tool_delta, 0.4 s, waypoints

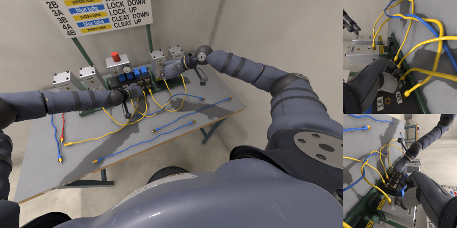R -26 414 493, -36 71 61, -86 1 -52, 13, tips 15 27 124, 15 66 125, 6 44 74, -10 40 66, -21 39 59. L -218 546 480, -32 73 60, -88 0 -47, 0, tips 16 -36 124, 20 -58 125, 6 -45 63, -10 -43 56, -22 -42 51. Base. Camera 601, 0 85 52, 100 0 0

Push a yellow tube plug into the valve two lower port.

R500500499500500500501t500500500i500500500m500500500r500500500l500500500 L506499494500501500499t507480492i500519491m500500500r500501501l501501500 B500500500
